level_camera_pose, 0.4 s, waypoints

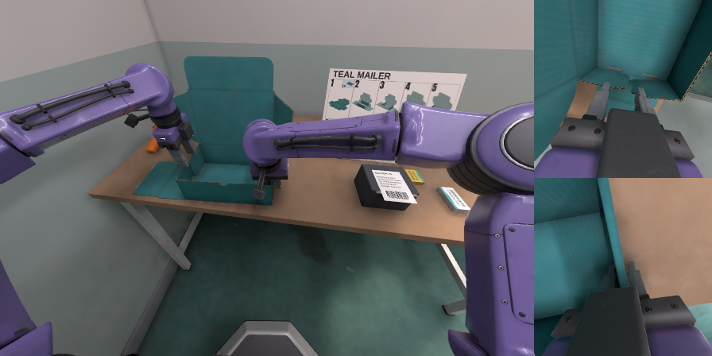R 21 399 382, 14 94 32, 99 -12 -9, 21. L -246 337 435, 1 99 11, -11 12 -99, 47. Base. Head 1 45. Camera 425, 0 70 71, 100 0 0
R505600346514594532599488491021 L438584359501599511489512401047 B500500500 E500500

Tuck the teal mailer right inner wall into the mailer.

R506599346519593531598483492011 L438586360501599511489511401047
